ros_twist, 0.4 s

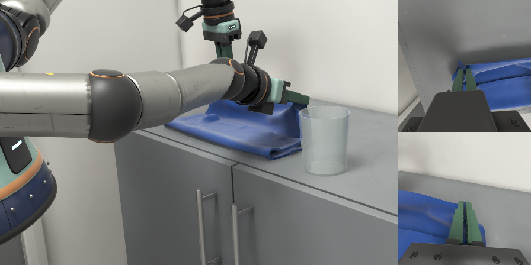R 565 311 871, 55 75 -36, 81 -59 0, 4. L 422 469 871, 9 8 -99, 65 -76 0, 5. Camera 529 -833 1165, -13 95 -29, 99 12 -7

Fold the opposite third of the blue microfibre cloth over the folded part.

right_twist: {linear: {x: -0.087, y: -0.088, z: -0.045}, angular: {x: 0.04, y: -0.02, z: 0.09}}
right_gripper: {position: 0.000}
left_twist: {linear: {x: -0.091, y: -0.097, z: -0.038}, angular: {x: 0.40, y: -0.46, z: 0.02}}
left_gripper: {position: 0.004}
